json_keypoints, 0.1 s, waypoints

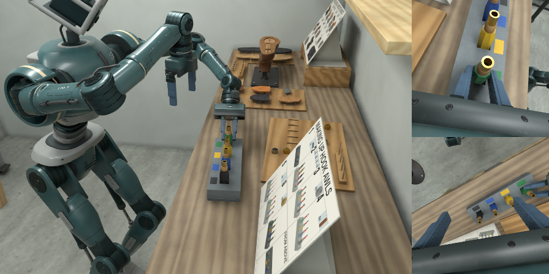R 416 2 1114, 0 0 -100, 0 100 0, 110. L 493 184 890, 23 -68 -70, -95 -32 0, 28. Base. Camera 938 -950 1565, -37 79 -48, 91 42 -2
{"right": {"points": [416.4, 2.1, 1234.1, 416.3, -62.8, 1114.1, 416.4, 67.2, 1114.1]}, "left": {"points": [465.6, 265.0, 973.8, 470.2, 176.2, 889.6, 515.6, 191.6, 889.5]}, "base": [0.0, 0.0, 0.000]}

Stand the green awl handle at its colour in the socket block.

{"right": {"points": [416.5, 2.3, 1234.0, 416.4, -62.7, 1114.0, 416.5, 67.3, 1114.0]}, "left": {"points": [464.3, 266.5, 973.8, 462.3, 175.6, 889.5, 521.9, 195.9, 889.7]}, "base": [-0.1, -0.2, 0.000]}
